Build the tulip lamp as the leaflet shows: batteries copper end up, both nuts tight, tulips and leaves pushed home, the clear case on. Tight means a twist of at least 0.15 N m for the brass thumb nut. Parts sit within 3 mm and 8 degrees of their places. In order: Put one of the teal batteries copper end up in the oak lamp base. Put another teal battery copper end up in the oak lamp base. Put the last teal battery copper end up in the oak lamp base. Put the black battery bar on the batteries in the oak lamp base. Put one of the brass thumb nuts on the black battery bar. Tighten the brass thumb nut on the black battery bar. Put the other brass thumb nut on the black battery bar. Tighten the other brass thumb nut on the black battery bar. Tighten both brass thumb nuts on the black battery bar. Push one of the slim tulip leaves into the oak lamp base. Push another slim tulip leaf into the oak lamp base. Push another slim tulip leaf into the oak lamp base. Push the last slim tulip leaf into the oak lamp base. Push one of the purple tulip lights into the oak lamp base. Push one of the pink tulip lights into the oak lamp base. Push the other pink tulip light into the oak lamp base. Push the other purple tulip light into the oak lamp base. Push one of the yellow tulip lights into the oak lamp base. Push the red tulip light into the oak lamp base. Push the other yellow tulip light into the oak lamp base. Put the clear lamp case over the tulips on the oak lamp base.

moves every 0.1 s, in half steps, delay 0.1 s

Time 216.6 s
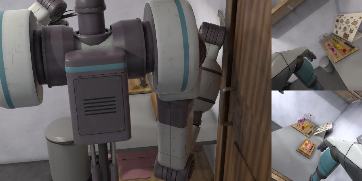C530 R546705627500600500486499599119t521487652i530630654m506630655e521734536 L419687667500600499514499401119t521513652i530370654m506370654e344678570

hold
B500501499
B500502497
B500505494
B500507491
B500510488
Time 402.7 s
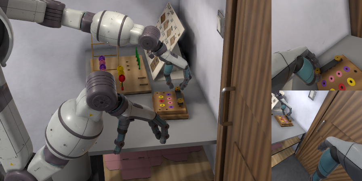C530 R494704528501600501590499543119t521487652i530630654m506630655e403735530 L535747693500600499401499488025t521465653i534419655m509419654e400667714

L500502498502428500500
L502500496502418500500e530526461
L502504496502404500500
L506504497502396500500e565526426
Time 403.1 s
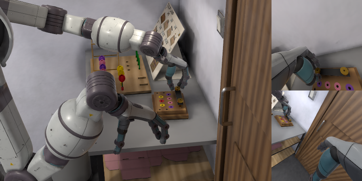C530 R494704528501600501590499543119t521487652i530630654m506630655e403735530 L536746692501600498424499435025t521465653i534419655m509419654e404673707

L504508496502392502500
L506508497504392504500
L504508498504394504500e593500386
L504506500504404504500e590484390
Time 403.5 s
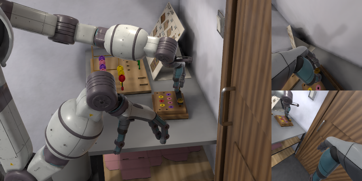C530 R494705528500600500590499543119t521487652i530630654m506630655e403735530 L536748692501600498491498400025t521465653i534419655m509419654e421676688

L502502504504416504500
L498502502502448504500
L498500500502478502500
hold
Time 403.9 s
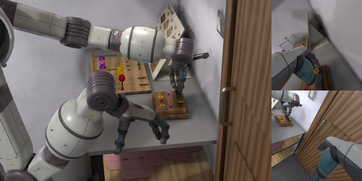C530 R494705527500600501590499543119t521487652i530630654m506630655e403735530 L537748692501600499530499405025t521465653i534419655m509419654e431673674

L498502500
hold
hold
hold
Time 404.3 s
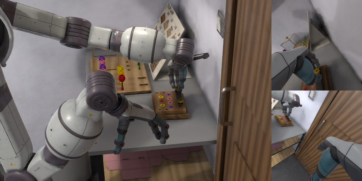C530 R494705528500600501590499543119t521487652i530630654m506630655e403735530 L536748692500600500531500405025t521465653i534419655m509419654e432673674

L500502500
hold
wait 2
L498500500500504500500t500498500i500503500m500503500
L496500502500506500500t500496500i500505500m500505500
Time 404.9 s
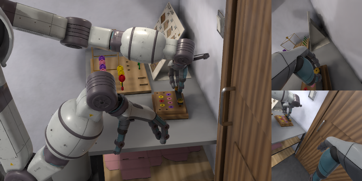C530 R494705528500600501590499543119t521487652i530630654m506630655e403735530 L536748692500600500530500405024t521465653i534420655m509420654e431673674

L496502502500508500500t500496500i500505500
L498500500500510500500t500496500i500505500m500505500
L500500498500526500500t500497499i499501499m500501499
L500500496500548500500t501486495i499506497m500505497
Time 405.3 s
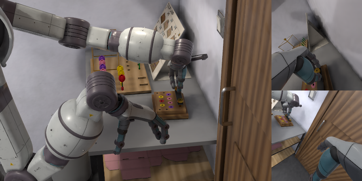C530 R494705528500600501590499543119t521487652i530630654m506630655e403735530 L536748692500600500519500402017t522461653i534425655m509424655e428675678

L496502496500578500500t502476491i498511495m499511494e432512590
L494500497500602500500t502480493i498510497m499510496
L492498499498612500500t502478492i498512496m499512495e407492614
L492498499496614498500t502475490i497514495m500513494e410482604
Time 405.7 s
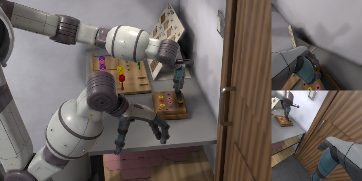C530 R494705528500600501590499543119t521487652i530630654m506630655e403735530 L536749692499600501455500411013t523457652i534424654m508425653e413676697

L492498501496610498500t502474490i497516494m500514494e422474587
L494498501496604498500e443460573
L498498502496590498500t501474490
L500500502496576500500e480464538
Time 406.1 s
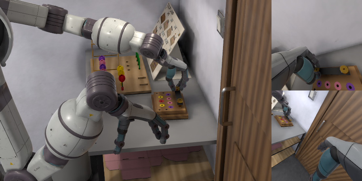C530 R493705528500600501590499543119t521487652i530630654m506630655e402735530 L535749692499600501406500465012t523457652i533425654m509425653e401668712

L502500502496568500500t501475490i498515495m499513494
L502498502498564500500t502476491i498514495
L502498502498558500500
L502498502498556500500t502477492i497512496m500512495
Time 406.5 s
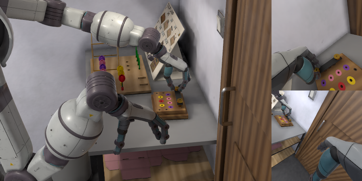C530 R494705528500600501590499543119t521487652i530630654m506630655e403735530 L535749693499600501401499511012t522457652i534426654m508425653e401663715

L502498502498554498500
L502498504498554500500
L502498504498556500500t501478492i498512496
L504500504498560502500m499511495
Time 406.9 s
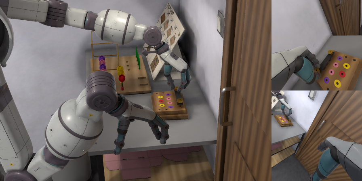C530 R494705528500600501591499543119t521487652i530630654m506630655e403735530 L535749693500600500413500549013t522458652i533425654m509425654e405665712

L504500504500564502500t501479492
L504500502502566502500
L506500501502562500500t501480493
L506500501500556502500
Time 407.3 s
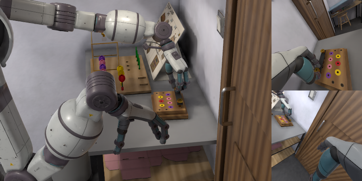C530 R493705528501600500590499543119t521487652i530630654m506630655e403735530 L535749693501600500444500583012t522458652i534425654m508425653e418666699

L504500498500542502500
L502500496502522502500
Lt501478492
hold
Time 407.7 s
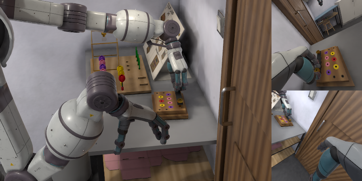C530 R494705528500600501590499543119t521487652i530630654m506630655e403735530 L535749693501600500462500592012t522458652i533426654m508425653e427663690

L502500498
hold
Lt500479492i498511496
L502498498500498500500t500489497i499506498m500505498
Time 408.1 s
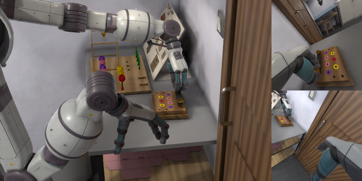C530 R493705528500600501590499543119t521487652i530630654m506630655e403735530 L536749693500600500461500592012t522458652i533426654m508425653e428662689

L500498498500496500500t500499500i500500501m500500501
L500496500498490500500t501500500i500499500m500499500
L500496500498484500500t500500499i500499500e475502530
L500496502500468500500t500500499i500499499m500499499
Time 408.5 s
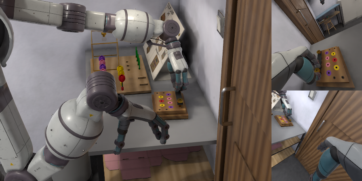C530 R494705528500600501590499543119t521487652i530630654m506630655e403735530 L536748693500600500455500589016t521461653i534424654m508424654e424663693

L500494504500444500500i500498500
L496498502498430500500t500501500i500498500m500498500
L496498502498430498500
L496498500498434498500e440490559
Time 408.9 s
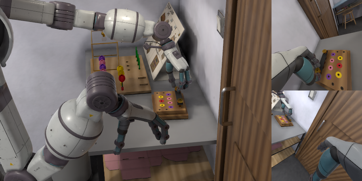C530 R493705528500600501590499543119t521487652i530630654m506630655e402735530 L536747693499600500421499562019t521462652i534421654m508422653e410665708

L498500498498440498500
L498500496498444498500i499500499e465490533
L498502498498446498500
L498502500500446498500t500501500i500499500m500499500
